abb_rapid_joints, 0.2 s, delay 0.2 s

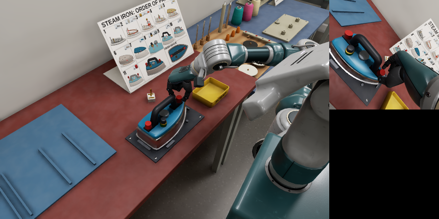R joints 92 85 -77 135 -105 73 -139, 423 -246 106, 1 -3 -100, 98 19 0, 13, tips 15 27 125, 16 66 125, 7 44 74, -10 40 66, -21 39 59. Torso joints 554. Base. Camera 113 308 707, 38 -57 -72, -83 -56 0
MoveAbsJ [92.3,85.1,-77.1,135.2,-104.6,73.3,-138.9], vmax, fine, tool0;
g_MoveTo 12.8;
Set_thumb [15.3,26.9,124.8];
Set_index [15.7,65.7,125.1];
Set_middle [6.6,43.7,74.3];
Set_ring [-10.1,40.0,65.9];
Set_little [-21.4,39.0,59.3];
Set_torso [554.2];
Set_base [0.0,0.0,0.0];

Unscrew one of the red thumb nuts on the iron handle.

MoveAbsJ [91.8,86.3,-77.2,135.1,-103.5,71.3,-139.2], vmax, fine, tool0;
Set_thumb [15.1,27.1,124.8];
Set_index [15.6,65.6,125.1];
Set_middle [6.6,43.9,74.4];
Set_ring [-10.1,40.0,66.1];
Set_little [-20.7,38.6,58.6];
Set_base [-0.1,0.0,0.0];
